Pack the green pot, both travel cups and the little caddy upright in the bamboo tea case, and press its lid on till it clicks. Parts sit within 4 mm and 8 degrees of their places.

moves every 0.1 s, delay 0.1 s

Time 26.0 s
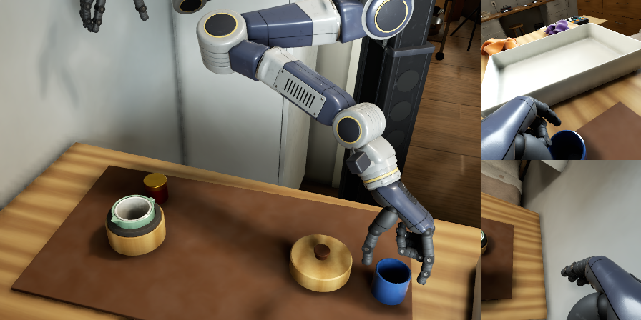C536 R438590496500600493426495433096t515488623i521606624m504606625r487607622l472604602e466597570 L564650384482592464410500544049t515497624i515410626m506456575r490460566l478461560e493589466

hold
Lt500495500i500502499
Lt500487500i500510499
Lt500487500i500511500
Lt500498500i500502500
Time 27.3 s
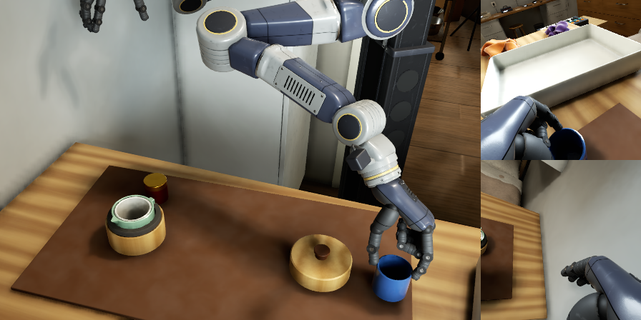C536 R438590496500600493426495433096t515488623i521606624m504606625r487607622l472604602e466597570 L563648384482592464410500544032t515486624i515420625m506456569r491460561l479461556e493586466

L501488501e499491501
L501494501i502515498m500500497r499499498l500499498e500497501
hold
hold
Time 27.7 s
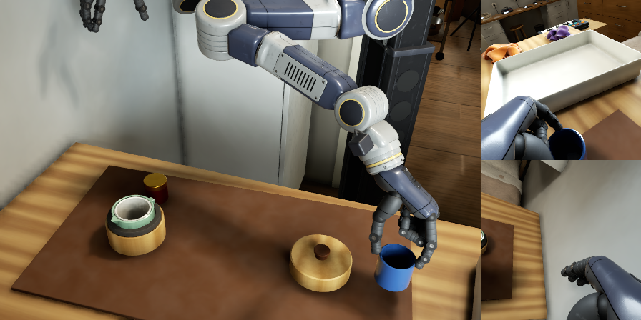C536 R438590496500600493426495433096t515488623i521606624m504606625r487607622l472604602e466597570 L563642384482592464410500544032t515486624i515420625m506456566r491460559l479460553e492581466

Lm500499498r500499498l500499498
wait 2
Lr500498499
hold
L502500501
hold
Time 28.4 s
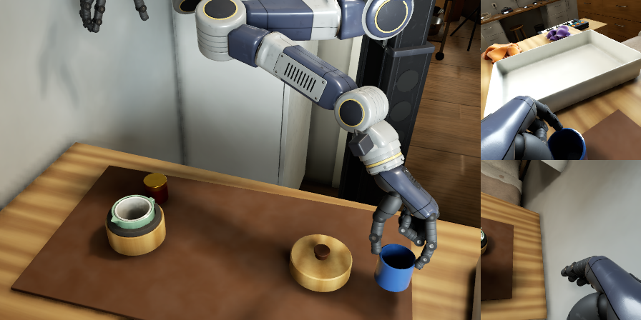C536 R438590496500600493426495433096t515488623i521606624m504606625r487607622l472604602e466597570 L563642384482592464410500544033t515486624i515420625m506455563r490458556l478458551e492582466

hold
hold
L499493502
L497487503
